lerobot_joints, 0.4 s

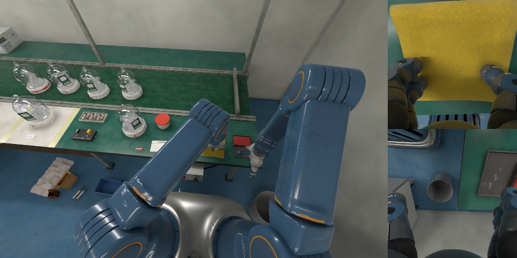R joints -7 52 -28 121 19 7 -29, 379 -247 116, 0 0 -100, 100 0 0, 115, tips 0 -72 115, 15 70 117, -15 70 117. L joints -36 87 -22 83 -14 13 133, 490 -56 27, 21 3 -98, -6 -100 -5, 70, tips 0 47 116, 15 -45 118, -15 -45 117. Torso joints 278. Camera 51 7 851, 56 6 -83, 10 -99 0
{"right_j1.pos": -6.7, "right_j2.pos": 52.3, "right_j3.pos": -28.3, "right_j4.pos": 121.0, "right_j5.pos": 18.9, "right_j6.pos": 6.6, "right_j7.pos": -29.1, "right_grip.pos": 100, "right_thumb_x.pos": 0.0, "right_thumb_y.pos": -72.1, "right_thumb_z.pos": 115.4, "right_index_x.pos": 15.5, "right_index_y.pos": 70.3, "right_index_z.pos": 117.3, "right_middle_x.pos": -15.1, "right_middle_y.pos": 70.3, "right_middle_z.pos": 117.3, "left_j1.pos": -36.3, "left_j2.pos": 86.8, "left_j3.pos": -21.9, "left_j4.pos": 83.3, "left_j5.pos": -14.2, "left_j6.pos": 12.7, "left_j7.pos": 132.7, "left_grip.pos": 61, "left_thumb_x.pos": 0.0, "left_thumb_y.pos": 47.2, "left_thumb_z.pos": 116.5, "left_index_x.pos": 15.2, "left_index_y.pos": -45.1, "left_index_z.pos": 117.5, "left_middle_x.pos": -14.7, "left_middle_y.pos": -45.4, "left_middle_z.pos": 117.5, "t1.pos": 278.0}

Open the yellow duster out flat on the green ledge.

{"right_j1.pos": -6.7, "right_j2.pos": 52.3, "right_j3.pos": -28.2, "right_j4.pos": 121.0, "right_j5.pos": 18.9, "right_j6.pos": 6.6, "right_j7.pos": -29.2, "right_grip.pos": 100, "right_thumb_x.pos": 0.0, "right_thumb_y.pos": -71.8, "right_thumb_z.pos": 115.6, "right_index_x.pos": 15.5, "right_index_y.pos": 71.2, "right_index_z.pos": 117.7, "right_middle_x.pos": -15.1, "right_middle_y.pos": 70.4, "right_middle_z.pos": 117.2, "left_j1.pos": -39.8, "left_j2.pos": 87.1, "left_j3.pos": -23.6, "left_j4.pos": 86.9, "left_j5.pos": -11.2, "left_j6.pos": 11.2, "left_j7.pos": 136.8, "left_grip.pos": 61, "left_thumb_x.pos": 0.0, "left_thumb_y.pos": 47.3, "left_thumb_z.pos": 115.5, "left_index_x.pos": 15.2, "left_index_y.pos": -45.1, "left_index_z.pos": 117.6, "left_middle_x.pos": -15.2, "left_middle_y.pos": -45.1, "left_middle_z.pos": 117.6, "t1.pos": 277.9}
